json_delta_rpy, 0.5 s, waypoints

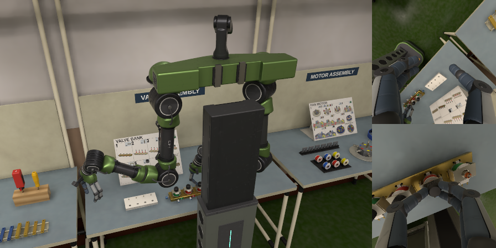R 326 -30 895, -5 -17 -98, -25 -95 17, 18, tips 0 -18 144, 12 17 146, -12 16 147. L 122 582 1137, 0 0 -100, 82 57 0, 60, tips 0 39 145, 12 -38 146, -12 -38 147. Base. Camera -1059 483 2111, 84 -26 -48, -30 -95 0

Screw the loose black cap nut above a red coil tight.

{"right": {"position": {"x": 0.9, "y": -0.2, "z": 0.7}, "rotation": {"roll": 0.0, "pitch": -0.2, "yaw": -23.7}, "grip": 0.03, "thumb": {"thumb_x": 0.0, "thumb_y": 23.4, "thumb_z": -10.6}, "index": {"index_x": 0.0, "index_y": -16.8, "index_z": -6.7}, "middle": {"middle_x": 0.0, "middle_y": -19.7, "middle_z": -8.0}}, "left": {"position": {"x": 0.2, "y": -0.4, "z": 0.3}, "index": {"index_x": 0.0, "index_y": 0.6, "index_z": 0.0}, "middle": {"middle_x": 0.0, "middle_y": -0.3, "middle_z": 0.0}}, "base": {"forward": 0.1, "left": -0.1, "turn_left": 0.0}}
